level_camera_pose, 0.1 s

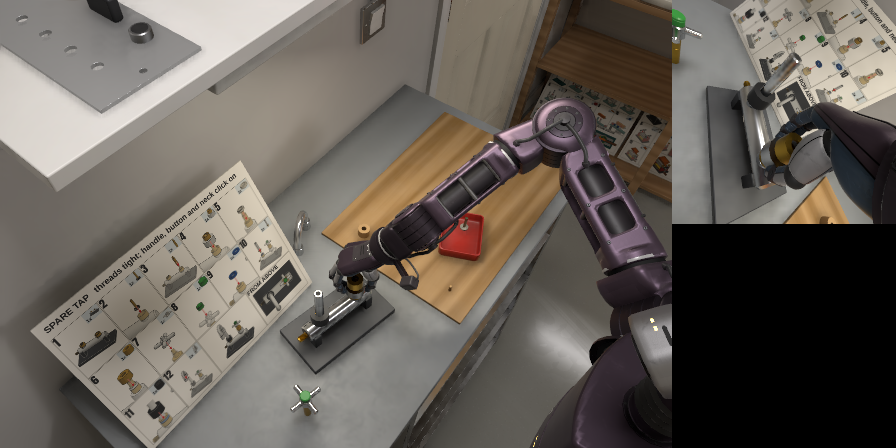R 25 873 521, 1 100 1, -100 1 9, 31, tips 13 17 104, 20 60 105, 5 60 105, -9 35 47, -18 35 43. Base. Camera 965, -1 79 61, 100 1 0
R506718380501600501400501509031t500500500i500500500m500500500r500500500l500500500 B500500500

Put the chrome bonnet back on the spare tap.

R506718380500600501400500509016t501512498i499493499m500494498l501499501
